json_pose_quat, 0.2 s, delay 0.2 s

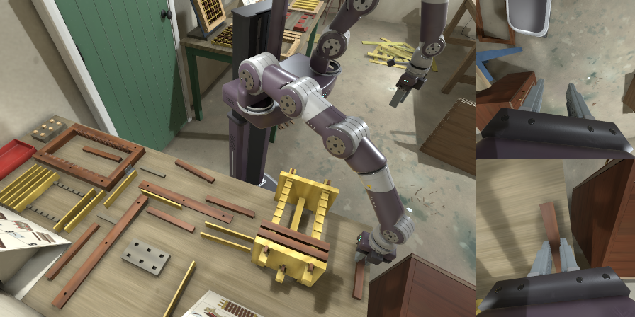R 600 -180 31, 0 0 -100, 90 44 0, 20. L 333 329 274, 0 0 -100, 0 100 0, 44. Base. Camera 549 -688 845, -50 43 -75, 64 77 2
{"right": {"position": [0.600, -0.180, 0.031], "rotation": [0.000, -0.528, -0.849, -0.002], "gripper": 0.020}, "left": {"position": [0.333, 0.329, 0.274], "rotation": [0.000, -0.002, -1.000, 0.001], "gripper": 0.044}, "base": [0.000, 0.000, 0.000]}

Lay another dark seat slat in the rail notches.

{"right": {"position": [0.598, -0.180, 0.073], "rotation": [-0.004, -0.528, -0.849, -0.001], "gripper": 0.000}}
